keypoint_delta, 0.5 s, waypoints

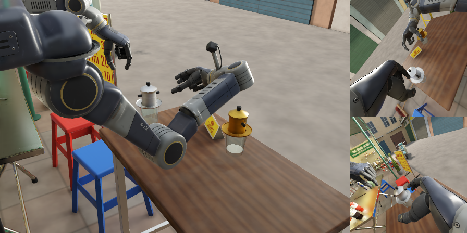R 9 417 986, -87 47 13, 15 0 99, 80, tips 15 -1 124, 24 94 125, 6 94 125, -10 40 66, -21 39 59. L -188 381 1062, 2 100 0, -100 2 -2, 18, tips 15 -24 124, 15 -70 126, 7 -43 74, -10 -40 66, -21 -39 60. Base. Camera 1437, 0 48 88, 100 0 0

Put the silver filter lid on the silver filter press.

done
